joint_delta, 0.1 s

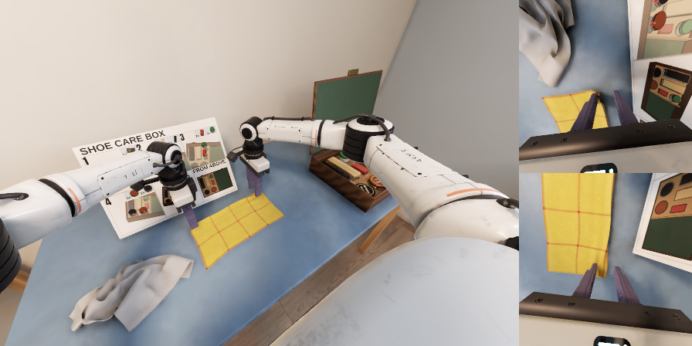R joints 83 39 -94 68 88 -81 -61, 566 -288 29, -1 0 -100, 100 2 -1, 40. L joints 90 -10 -113 41 -72 75 -41, 557 -36 29, -1 0 -100, 100 2 -1, 40. Torso joints 365. Base. Head -32 40. Camera 143 -45 524, 65 -41 -64, -53 -85 0

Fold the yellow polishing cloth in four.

R532488495476518483486500 L517487512458510531472500 B500500500 E501500
